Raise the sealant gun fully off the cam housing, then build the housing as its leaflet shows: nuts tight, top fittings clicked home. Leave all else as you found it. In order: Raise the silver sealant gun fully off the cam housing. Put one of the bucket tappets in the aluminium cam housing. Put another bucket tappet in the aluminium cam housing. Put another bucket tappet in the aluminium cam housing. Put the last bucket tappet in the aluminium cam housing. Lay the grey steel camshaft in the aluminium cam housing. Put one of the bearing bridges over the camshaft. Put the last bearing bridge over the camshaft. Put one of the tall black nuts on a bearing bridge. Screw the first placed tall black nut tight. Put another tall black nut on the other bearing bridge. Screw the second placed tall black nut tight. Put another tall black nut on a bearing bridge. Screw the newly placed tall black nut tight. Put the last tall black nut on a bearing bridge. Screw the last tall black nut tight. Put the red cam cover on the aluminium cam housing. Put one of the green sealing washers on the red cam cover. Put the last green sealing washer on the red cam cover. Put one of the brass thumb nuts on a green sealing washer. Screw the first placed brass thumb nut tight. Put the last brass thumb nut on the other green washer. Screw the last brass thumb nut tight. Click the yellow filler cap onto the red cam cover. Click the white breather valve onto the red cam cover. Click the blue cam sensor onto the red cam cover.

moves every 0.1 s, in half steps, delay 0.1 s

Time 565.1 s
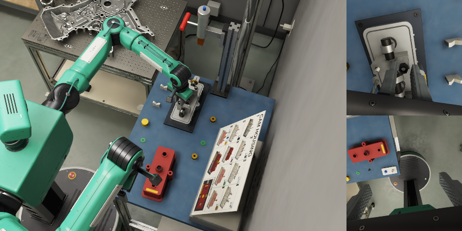C561 R468785351500600500466500406110e414770287 L507888483500600500417500556021e433832541

L499494499501384499500
L496498499501384501500
L497498497500388500500
L499498499500390500500
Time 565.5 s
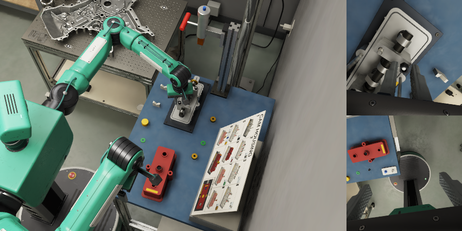C561 R468785351500600500466500406110e414770287 L507888483500600500402500479021e433831541

L497498500500390500500
L497498500500390500500
L496498499500388500500
L497498497500388500500
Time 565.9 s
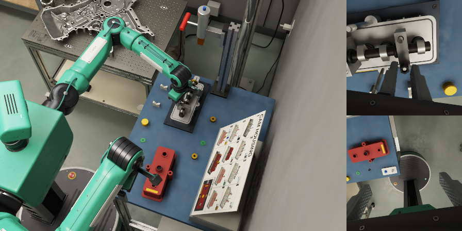C561 R468785351500600500466500406110e414770287 L507888483500600500447500415021e434832541

L497498497500388500500
L499496499500390500500
L497496500500388500500
L499496499500390500500
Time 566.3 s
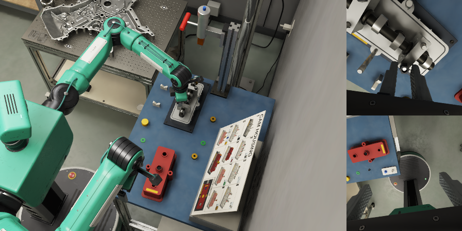C561 R468785351500600500466500406110e414770287 L507888483499600500525500403021e434832541

L497498497500390500500
L497498497500390500500
L497496500501388499500
L497496500501390499500
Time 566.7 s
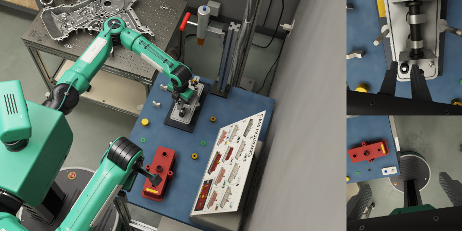C561 R468785351500600500466500406110e414770287 L507888483499600500587501451021e434832541

L497498500500396500500
L499498499499434499500
L499498499500474500500
hold
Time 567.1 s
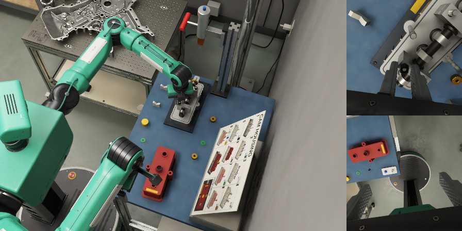C561 R468785351500600500466500406110e414770287 L507888483500600500599500516021e433832541

hold
L497498500500544497479
L497498500499590499500
L497496500500610500500
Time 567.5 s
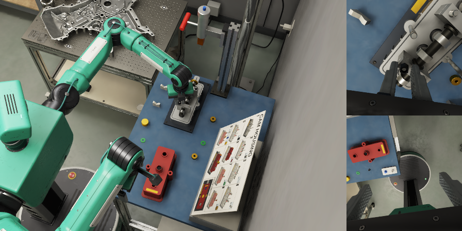C561 R468785351500600500466500406110e414770287 L507888483500600500600500507013e433832541

L497496500500610500500
L497496500500610500500
L497496500500612500500
L497496500501612499500
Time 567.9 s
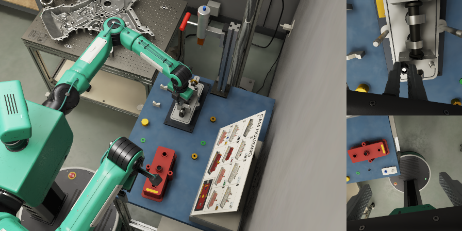C561 R468785351500600500466500406110e414770287 L507888483500600500575500433012e433832541

L497496500501612499500
L497498500500610500500
L497498500500612500500
L497498500500610500500
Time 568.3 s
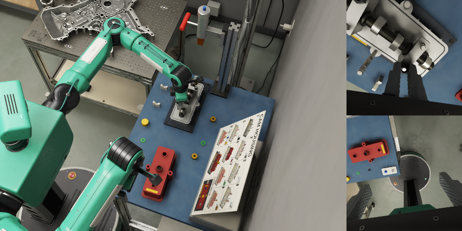C561 R468785351500600500466500406110e414770287 L507888483500600500503500400012e434833541

L497498500500610500500
L497498500501612499500
L497498500501612499500
L497498500500612500500
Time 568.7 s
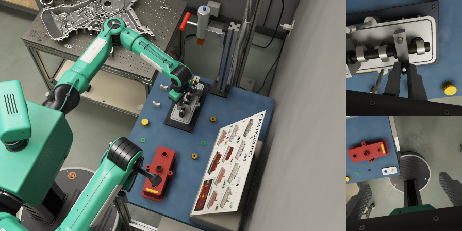C561 R468785351500600500466500406110e414770287 L507888483500600500430500428012e434833541

L497498500500610500500
L497498500501612499500
L497496500501612499500
L497496500500610500500
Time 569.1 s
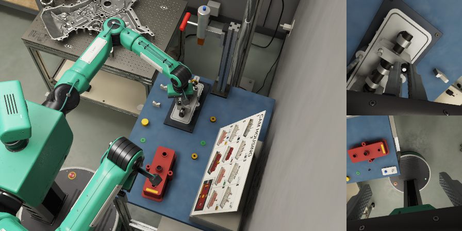C561 R468785351500600500466500406110e414770287 L507888483500600500400500501012e433833541

L497496500500612500500
L497496500501612499500
L499498501501612499500e506498500
L497498500500610500500
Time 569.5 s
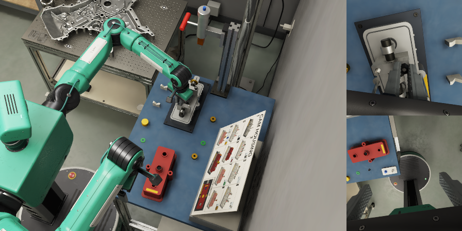C561 R468785351500600500466500406110e414770287 L507888483500600500432500573012e433833541

L497498500500610500500
L497498500500610500500
L497498500500604500500
L497498500500568500500
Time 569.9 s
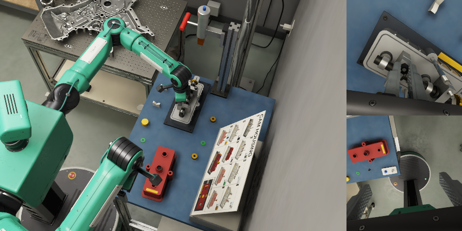C561 R468785351500600500466500406110e414770287 L507888483500600500504500600012e434833541

L499498499500518500514
L499498499500460500509
L499498499500416500500
L497496500500394500500
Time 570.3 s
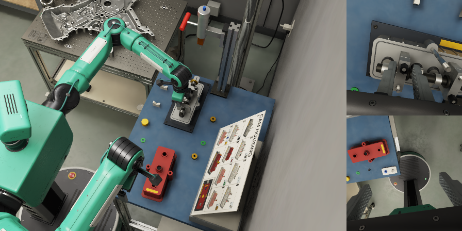C561 R468785351500600500466500406110e414770287 L507889483500600500522500598021e434833541

L497496500500388500500
L497496500501388499500
L499498499501388499500
L497498497500390500500
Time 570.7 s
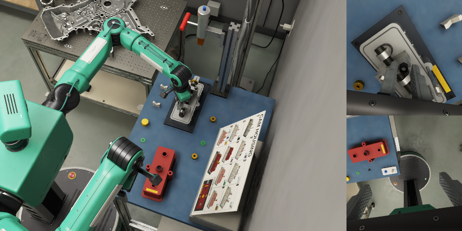C561 R468785351500600500466500406110e414770287 L507888483500600500446500584021e433833541

L497498497500388500500
L496498499500388500500
L497498500500390500500
L497498500500390500500e504496499
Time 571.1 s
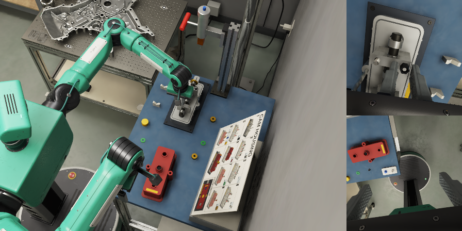C561 R468785351500600500466500406110e414770287 L507888483500600500402500519021e434833541

L499498499500390500500
L497496497500390500500
L497498497500388500500
L497498500500390500500
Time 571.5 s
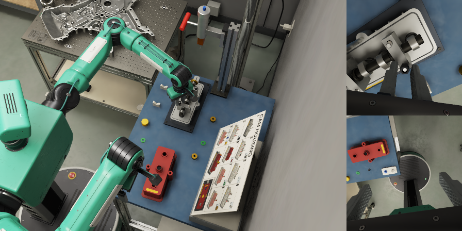C561 R468785351500600500466500406110e414770287 L507888483500600500418500443021e434832541

L497498500500390500500
L497496500500388500500
L497496497500390500500
L497496497500388500500
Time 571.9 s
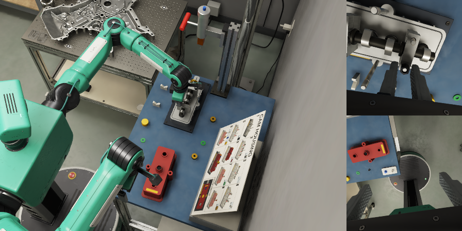C561 R468785351500600500466500406110e414770287 L507888483500600500484500401021e433832541

L499498499500388500500
L497498500500390500500
L497496500500390500500
L497496497500388500500
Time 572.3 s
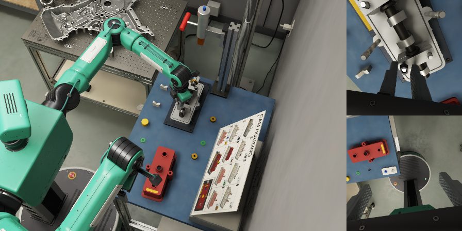C561 R468785351500600500466500406110e414770287 L507889483500600500560500420021e434833541

L497496497500390500500
L499498499500390500500
L497498500500396500500
L497498500500434500500
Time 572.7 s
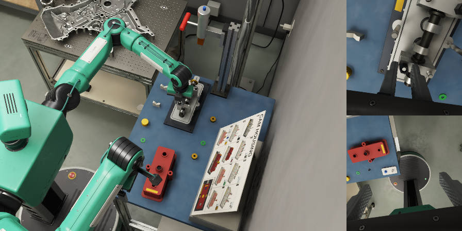C561 R468785351500600500466500406110e414770287 L507888483500600500599500488021e434833541

L497496500501474499500
L499496499
L497498497500500500500
L497498497500508500479
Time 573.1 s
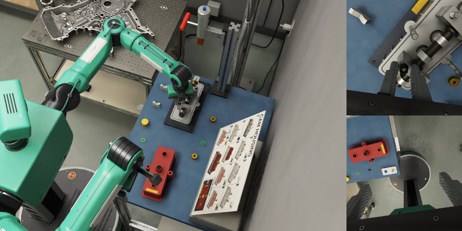C561 R468785351500600500466500406110e414770287 L507888483500600500598500518021e434833541

L497498500500544500500
L497498500500586500500
L497498500500608500500
L497498500500612500500
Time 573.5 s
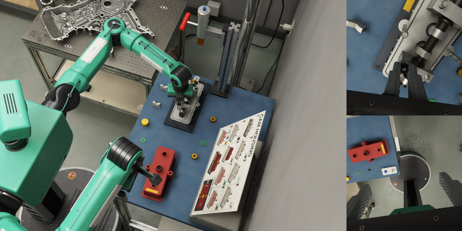C561 R468785351500600500466500406110e414770287 L507888483500600500599500487012e434833541

L497498500500612500500
L497498500500612500500
L497498500500612500500
L497498500500612500500
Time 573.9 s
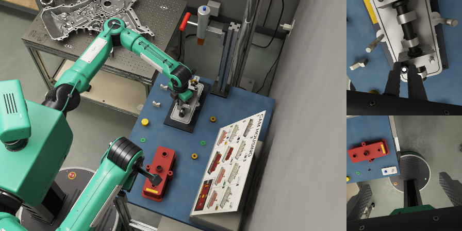C561 R468785351500600500466500406110e414770287 L507888483500600500559500420012e434833541

L497498500500612500500
L497498500500612500500
L497498500500610500500
L497498500500610500500
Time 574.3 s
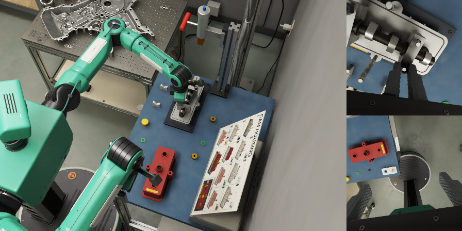C561 R468785351500600500466500406110e414770287 L507888483500600500483500402012e434833541

L497498500500610500500
L497498500500612500500
L497498500500610500500
L497500500500610500500
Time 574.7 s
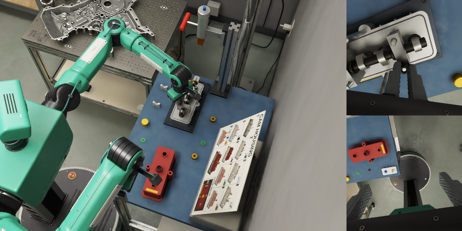C561 R468785351500600500466500406110e414770287 L507888483500600500417500444012e433833541

L497498500500612500500
L497498500500610500500
L497498500500610500500
L497498500500612500500
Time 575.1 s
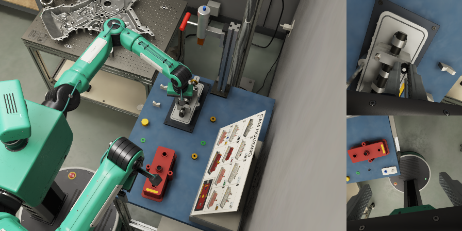C561 R468785351500600500466500406110e414770287 L507888483500600500402500521012e433833541

L497498500500612500500
L496498499500612500500
L496498499499612499500
L496498499499612499500e501496501
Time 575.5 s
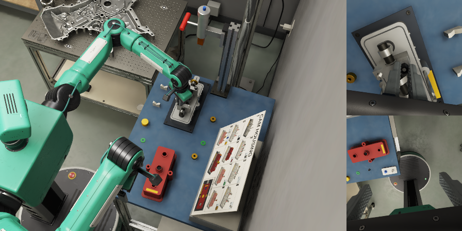C561 R468785351500600500466500406110e414770287 L507889483500600500447500585012e434834541

L496498499500612500500
L496498499500604500500
L496498499500568500500
L496498499500518500514
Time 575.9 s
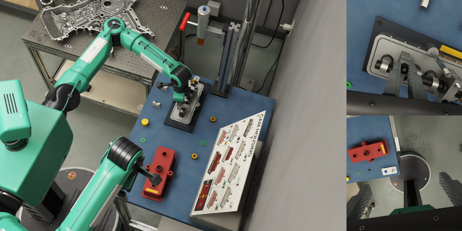C561 R468785351500600500466500406110e414770287 L507889483500600500523500597012e433833541

L496498499500460500509
L497498500500414500500
L497498500500392500500
L499498499501388499500
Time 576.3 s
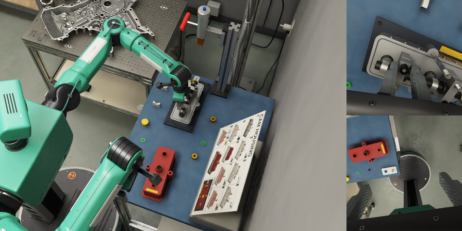C561 R468785351500600500466500406110e414770287 L507889483500600500504500600021e433833541

L499496499501390499500
L497496497500390500500
L497498500500390500500
L497498500500390500500
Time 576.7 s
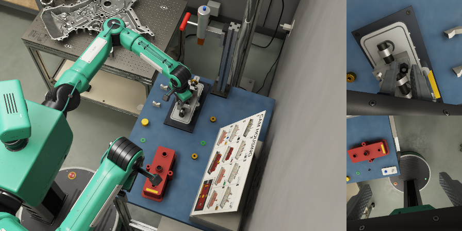C561 R468785351500600500466500406110e414770287 L507889483500600500431500572021e433833541

L497498500500388500500
L499498499500388500500
L499498499500390500500
L499498499500388500500
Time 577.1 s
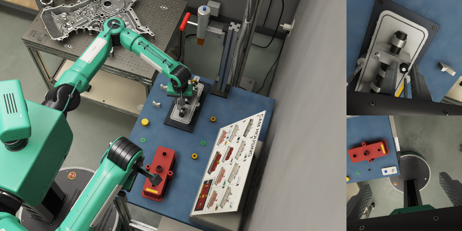C561 R468785351500600500466500406110e414770287 L507889483500600500400500500021e433833541

L497496500500388500500
L496496499500390500500e507496499
L496498499500388500500
L499496499500390500500
